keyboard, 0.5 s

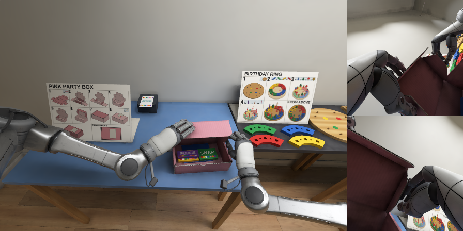R 237 500 404, -9 48 87, 18 -85 49, 5, tips 17 40 134, 25 61 135, 7 61 136, -11 61 132. L 36 442 384, 47 50 73, -64 76 -11, 81, tips 11 -2 134, 24 -101 135, 7 -97 135, -11 -93 132. Base. Head 0 41. Camera 1427, 0 66 75, 100 0 0

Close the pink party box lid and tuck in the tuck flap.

R> a1 f1 s1 L> f4 s5 i1 x4
